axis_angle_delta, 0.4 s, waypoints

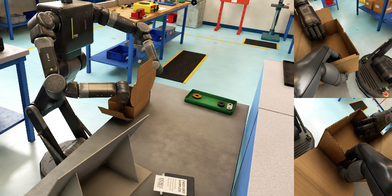R 410 -104 17, 0 -2 -100, -23 97 -3, 1, tips 19 42 121, 20 59 124, 4 57 123, -12 57 122, -28 58 109. L 356 117 28, -45 -4 -89, -1 100 -4, 10, tips 14 -34 123, 21 -54 125, 4 -64 124, -12 -69 121, -28 -102 103. Base. Camera 983 -1222 776, -33 83 -46, 91 40 8

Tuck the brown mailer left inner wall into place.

right position: -0.2 -0.1 -0.8; rotation: -0.84 0.54 0.07 0.7; gripper: 0.4; thumb: -0.3 -0.4 0.2; index: 0.1 -0.1 0.0; middle: 0.0 0.1 0.1; ring: 0.0 -0.2 0.0; little: 0.1 -0.1 0.0
left position: -0.7 0.5 -1.5; rotation: 0.00 0.96 0.26 5.6; gripper: 0.0; thumb: 0.1 -0.7 -0.1; index: -0.1 0.2 -0.1; middle: 0.0 0.0 0.0; ring: 0.0 0.0 0.0; little: 0.0 -0.2 -0.1
base: 0.0 0.0 0.0
